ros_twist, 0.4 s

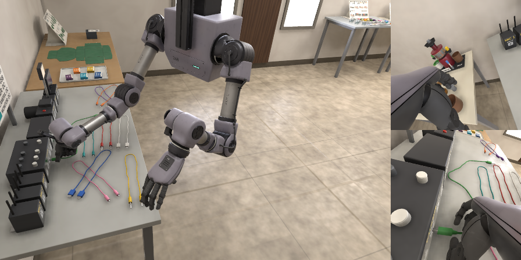R 587 -299 31, 40 2 -92, -69 -65 -31, 13, tips 15 27 108, 23 66 109, 5 43 74, -11 40 66, -27 38 60. L 522 321 262, 0 0 -100, -100 0 0, 96, tips 15 12 123, 26 -106 124, 5 -106 125, -16 -106 122, -40 -102 103. Base. Camera 900 760 897, -63 -53 -57, -67 74 6

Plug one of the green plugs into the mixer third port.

right_twist: {linear: {x: 0.000, y: 0.000, z: 0.000}, angular: {x: 0.00, y: 0.00, z: 0.00}}
right_gripper: {position: 0.005}
right_thumb: {thumb_x: -0.001, thumb_y: 0.014, thumb_z: 0.002}
right_index: {index_x: -0.002, index_y: -0.019, index_z: -0.001}
right_middle: {middle_x: 0.000, middle_y: 0.000, middle_z: 0.000}
right_ring: {ring_x: 0.000, ring_y: 0.000, ring_z: 0.000}
right_little: {little_x: 0.000, little_y: 0.000, little_z: 0.000}
left_twist: {linear: {x: 0.000, y: 0.000, z: 0.000}, angular: {x: 0.00, y: 0.00, z: 0.00}}
left_gripper: {position: 0.096}
left_thumb: {thumb_x: 0.000, thumb_y: 0.000, thumb_z: 0.000}
left_index: {index_x: 0.000, index_y: 0.000, index_z: 0.000}
left_middle: {middle_x: 0.000, middle_y: 0.000, middle_z: 0.000}
left_ring: {ring_x: 0.000, ring_y: 0.000, ring_z: 0.000}
left_little: {little_x: 0.000, little_y: 0.000, little_z: 0.000}
cmd_vel: {linear: {x: 0.000, y: 0.000}, angular: {z: 0.000}}
